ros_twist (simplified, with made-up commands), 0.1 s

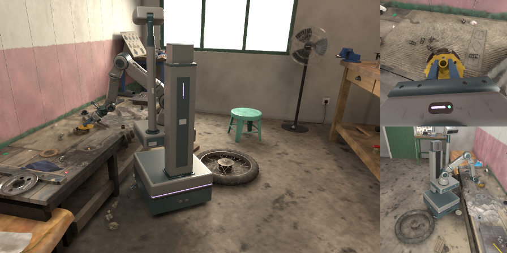R 344 526 70, 19 79 -58, 97 -23 1, 23. Base. Camera -1602 586 750, 85 -39 -35, -40 -91 3

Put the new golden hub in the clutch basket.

twist: {linear: {x: 0.018, y: 0.079, z: -0.027}, angular: {x: 0.00, y: 0.00, z: 0.00}}
gripper: {position: 0.013}
cmd_vel: {linear: {x: 0.000, y: 0.000}, angular: {z: 0.00}}
